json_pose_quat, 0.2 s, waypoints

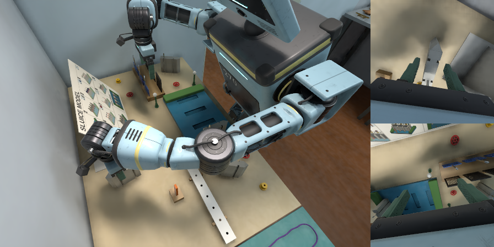R 403 -259 236, 1 0 -100, 0 -100 0, 110. L 649 81 105, 1 -1 -100, 15 -99 1, 56. Base. Camera 568 443 757, -28 -54 -79, -90 44 1
{"right": {"position": [0.403, -0.259, 0.236], "rotation": [0.001, -1.000, 0.000, -0.006], "gripper": 0.110}, "left": {"position": [0.649, 0.081, 0.105], "rotation": [0.004, 0.997, 0.076, 0.003], "gripper": 0.056}, "base": [0.000, 0.000, 0.000]}

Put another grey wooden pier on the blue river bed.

{"right": {"position": [0.402, -0.258, 0.237], "rotation": [0.000, -1.000, 0.000, 0.000]}, "left": {"position": [0.649, 0.082, 0.086], "rotation": [0.004, 0.997, 0.076, 0.004]}}
